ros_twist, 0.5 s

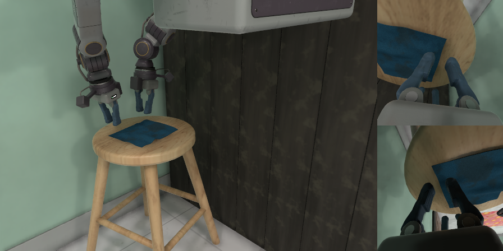R 474 -92 494, -3 17 -99, -99 -13 0, 18. L 459 26 496, 3 -17 -98, 99 13 0, 18. Base. Camera -298 426 808, 69 -62 -38, -68 -73 -3

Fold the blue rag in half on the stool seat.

right_twist: {linear: {x: -0.001, y: 0.002, z: -0.009}, angular: {x: 0.00, y: 0.00, z: 0.01}}
right_gripper: {position: 0.018}
left_twist: {linear: {x: -0.002, y: 0.000, z: -0.010}, angular: {x: 0.00, y: 0.00, z: 0.01}}
left_gripper: {position: 0.018}
cmd_vel: {linear: {x: 0.000, y: 0.000}, angular: {z: 0.000}}
